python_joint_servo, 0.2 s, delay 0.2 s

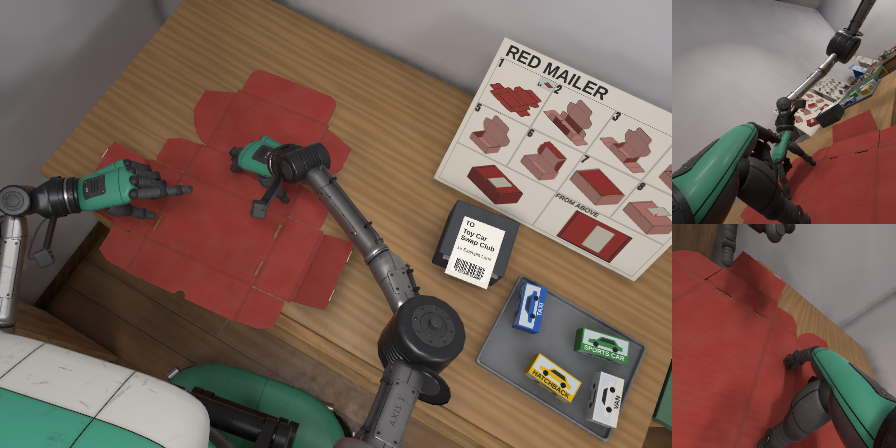R joints 75 15 -82 68 86 -47 -28, 557 82 14, 2 3 -100, 29 96 3, 96, tips 15 -14 122, 23 106 124, 7 105 124, -10 40 66, -22 39 60. L joints -2 19 19 116 96 -74 -65, 430 191 113, 34 -60 -72, -35 63 -69, 72, tips 15 13 123, 15 -105 124, 6 -44 74, -10 -40 66, -22 -39 60. Torso joints 226. Base. Camera 190 -183 960, 33 9 -94, 32 -95 2
right.servo_j([1.318, 0.262, -1.438, 1.185, 1.497, -0.824, -0.486])
right.gripper.move(0.096)
right.move_thumb(0.015, -0.014, 0.122)
right.move_index(0.023, 0.106, 0.124)
right.move_middle(0.007, 0.105, 0.124)
right.move_ring(-0.010, 0.040, 0.066)
right.move_little(-0.022, 0.039, 0.060)
left.servo_j([-0.035, 0.325, 0.336, 2.030, 1.673, -1.291, -1.137])
left.gripper.move(0.072)
left.move_thumb(0.015, 0.013, 0.123)
left.move_index(0.015, -0.105, 0.124)
left.move_middle(0.006, -0.044, 0.074)
left.move_ring(-0.010, -0.040, 0.066)
left.move_little(-0.022, -0.039, 0.060)
torso.move(0.226)
base.move(0.000, 0.000, 0.000)

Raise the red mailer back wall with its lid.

right.servo_j([1.307, 0.239, -1.448, 1.137, 1.502, -0.833, -0.508])
right.move_thumb(0.016, -0.011, 0.123)
right.move_index(0.023, 0.106, 0.125)
right.move_middle(0.006, 0.108, 0.126)
right.move_little(-0.021, 0.039, 0.060)
left.servo_j([-0.373, 0.220, 0.465, 2.206, 1.810, -1.315, -1.312])
left.move_thumb(0.015, 0.013, 0.122)
left.move_index(0.015, -0.106, 0.124)
left.move_little(-0.021, -0.039, 0.060)
